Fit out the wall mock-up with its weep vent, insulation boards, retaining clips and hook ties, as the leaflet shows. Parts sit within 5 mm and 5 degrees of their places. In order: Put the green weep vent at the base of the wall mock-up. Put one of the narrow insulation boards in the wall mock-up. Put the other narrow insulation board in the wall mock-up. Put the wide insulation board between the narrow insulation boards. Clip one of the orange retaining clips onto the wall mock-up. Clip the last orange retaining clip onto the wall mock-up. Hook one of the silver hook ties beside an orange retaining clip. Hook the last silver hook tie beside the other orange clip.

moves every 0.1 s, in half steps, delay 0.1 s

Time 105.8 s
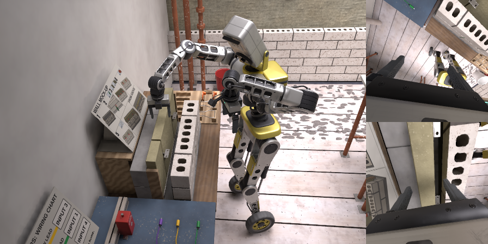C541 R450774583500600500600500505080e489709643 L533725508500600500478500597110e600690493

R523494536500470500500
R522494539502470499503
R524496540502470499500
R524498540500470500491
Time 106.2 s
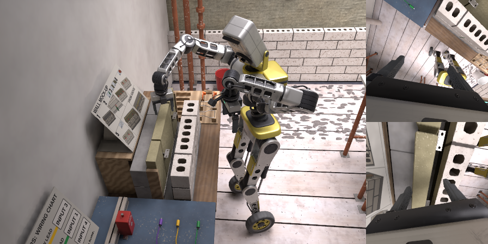C541 R456772592500600500595500531083e489706656 L533725508500600500478500597110e600690493

R521498537500470500500
R521498534502472499487
R519500534502472499500
R517500535500470500495
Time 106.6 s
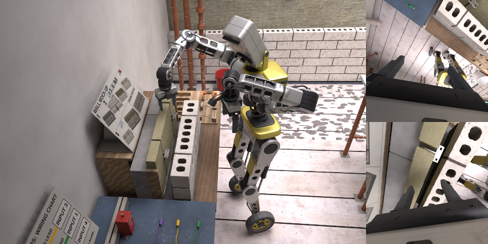C541 R460772600500600500586500552068e490705666 L533725508500600500478500597110e600690493

R517500535500470500500
R519502534502470499495
R519504534502470499500e509496535
R519504534500470500494
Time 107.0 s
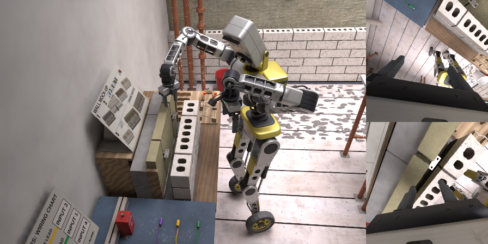C541 R464772608500600501571500570058e492705674 L533725508500600500478500597110e600690493

R520506536500470500500
R519508534500472497495
R517508535502472499500
R516508537500470500495
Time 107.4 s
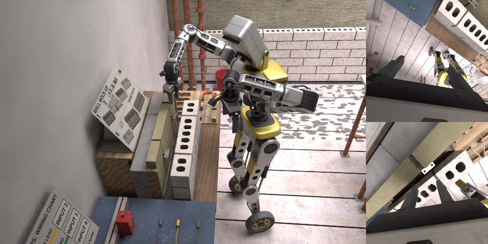C541 R468773616500600500554500584047e494706683 L533725508500600500478500597110e601689493

R514508532500472500500
R512510527500476500494
R508508519502484499500
R506506513502490499500
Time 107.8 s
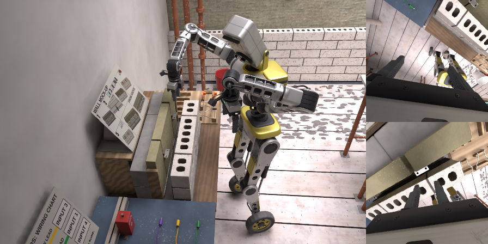C541 R471775623499600500536500593036e496708689 L533725508500600500478500597110e601689493

R504504507500494500500
hold
hold
hold
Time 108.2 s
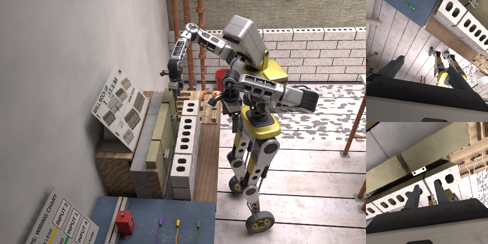C541 R472776624500600500532500595036e497709690 L533725508500600500478500597110e601689493

R502502512
R508504528500498500500
R513508546500496500500
R516514562501496502500e533510554
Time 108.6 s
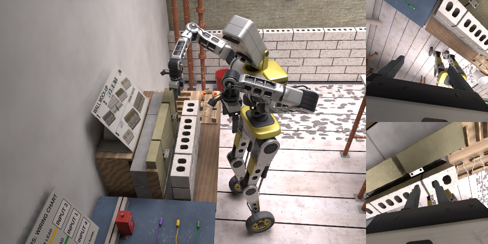C541 R473777628500600500531500595036e498709693 L533725508500600500478500597110e601689493

R521518571501494502500
R526518577501492502500
R528520579501494502500
R529522578500494503500
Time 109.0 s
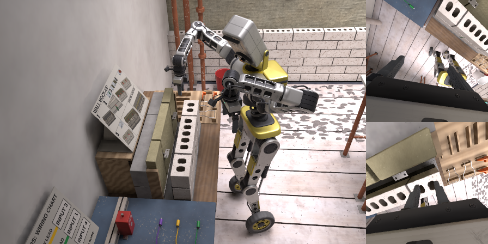C541 R477781644498600501527500596036e506714707 L533725508500600500478500597110e601689493

R529524578501494502500
R531526576501492502500
R532526575501492502500
R534526574501494502500
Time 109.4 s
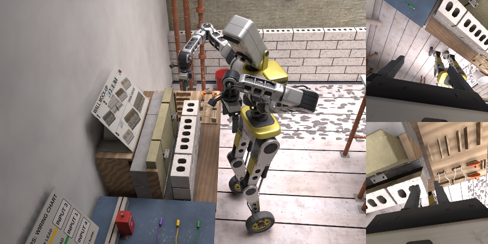C541 R485787663496600500521500598036e526727724 L533725508500600500478500597110e601689493

R534528574501494502500
R534530574501494502500
R537532571503496503500
R540532568
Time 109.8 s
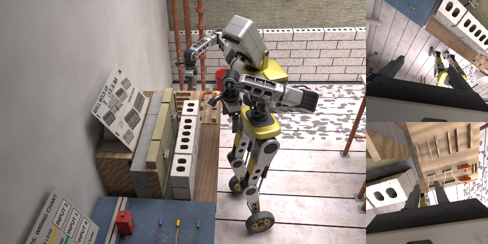C541 R492793679494600501517500599036e546742730 L533725508500600500478500597110e601689493

R541534567501498502500
R542536564501496502500
R545540562e596540484
R546540560501498502500
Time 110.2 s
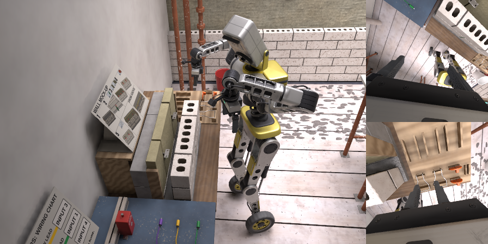C541 R500800692493600501515500599036e563749730 L533725508500600500478500597110e601689493

R545540559501498502500
R544540557501498502500
R545544556501496502500e573484477
R547546555501496502500e561454485
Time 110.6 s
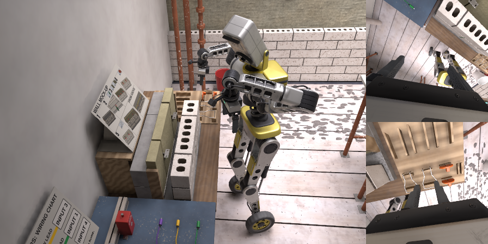C541 R510809705492600501513500599036e582754725 L533725508500600500478500597110e601689493

R545548553501498502500e548434491
R544550552501498504500e532430494
R545554546e513434500
R545556540e498442504
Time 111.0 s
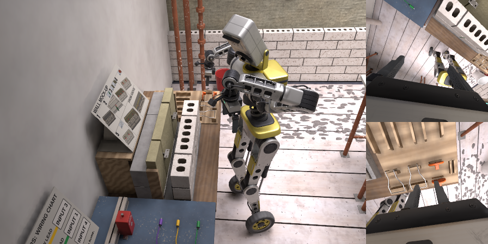C541 R522822718490599501511500599036e593738722 L533725508500600500478500597110e601689493

R540554534e487450509
R536548530500500503500e481462508
R527534519e484474506
R520522512
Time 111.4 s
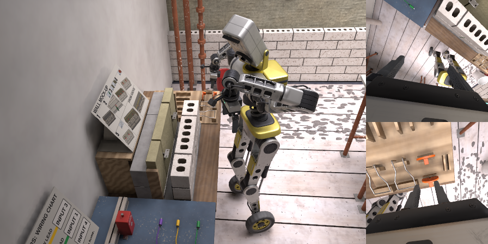C541 R529832724488599501511500599036e590731724 L533725508500600500478500597110e601689493

R510510505e494494502
hold
R500500500
hold
